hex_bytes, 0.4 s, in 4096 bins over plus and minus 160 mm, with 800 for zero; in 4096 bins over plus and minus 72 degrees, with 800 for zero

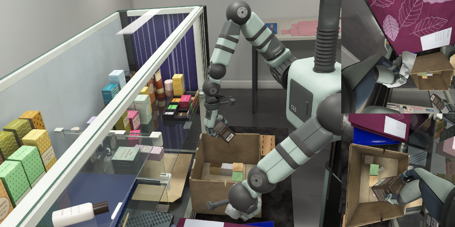R 128 749 1239, 50 79 34, -67 61 -43, 45, tips 17 11 105, 17 70 106, 3 68 107, -11 66 102. L 129 731 798, -10 28 96, -47 -86 20, 0, tips 9 -38 103, 18 -40 105, 3 -44 108, -10 -38 102. Base. Camera 1093, -5 46 88, 99 11 0

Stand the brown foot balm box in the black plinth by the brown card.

54E6FD808883965BEEA148008008008008008008008008008008008007BA76C73E8168CD73FFFF800800800800800800800800800800800800800800800
